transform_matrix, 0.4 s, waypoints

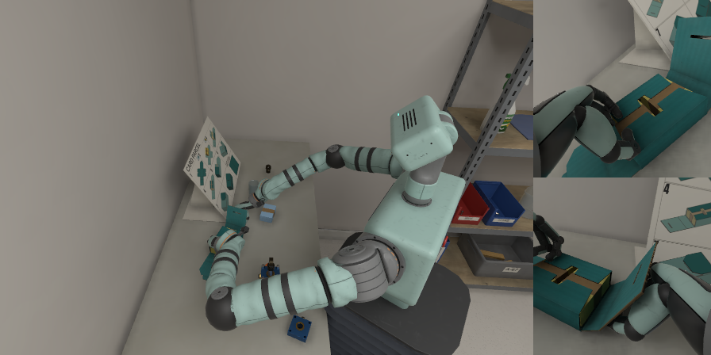R 575 56 21, -17 55 -82, 96 29 -1, 4, tips 14 27 90, 15 52 91, 5 37 62. L 538 180 30, 6 -37 -93, -99 -17 1, 11, tips 15 -23 88, 15 -57 90, 5 -37 61. Base. Camera -22 689 958, 46 -64 -62, -80 -60 3
right matrix: -0.231 0.958 -0.170 0.575 0.784 0.287 0.550 0.056 0.576 -0.006 -0.817 0.021; gripper: 0.004; thumb: 0.014 0.027 0.090; index: 0.015 0.052 0.091; middle: 0.005 0.037 0.062
left matrix: 0.160 -0.986 0.056 0.538 -0.915 -0.169 -0.366 0.180 0.371 0.007 -0.929 0.030; gripper: 0.011; thumb: 0.015 -0.023 0.088; index: 0.015 -0.057 0.090; middle: 0.005 -0.037 0.061
base: 0.000 0.000 0.000

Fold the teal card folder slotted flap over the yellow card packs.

right matrix: -0.237 0.958 -0.162 0.571 0.799 0.287 0.528 0.077 0.552 -0.004 -0.834 0.027; gripper: 0.005; thumb: 0.014 0.027 0.091; index: 0.014 0.052 0.091; middle: 0.005 0.037 0.063
left matrix: 0.162 -0.985 0.056 0.538 -0.914 -0.171 -0.368 0.179 0.372 0.009 -0.928 0.024; gripper: 0.013; thumb: 0.014 -0.021 0.090; index: 0.014 -0.057 0.091
